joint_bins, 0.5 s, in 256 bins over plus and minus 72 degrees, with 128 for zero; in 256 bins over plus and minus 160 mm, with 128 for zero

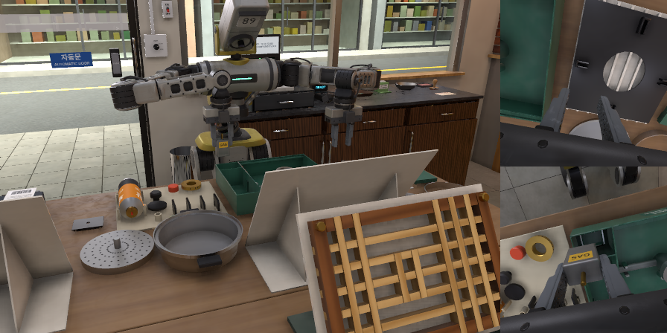R joints 89 44 -80 132 -85 97 -91, 306 -131 151, 0 0 -100, 1 100 0, 43. L joints 86 56 -80 108 90 -98 51, 424 248 145, 0 0 -100, 1 100 0, 40. Torso joints 376. Base. Camera 1559 -443 564, -89 29 -36, 31 95 -1

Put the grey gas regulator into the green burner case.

123 121 123 125 119 125 131 82 128 128 128 128 128 128 128 92 128 128 128 128
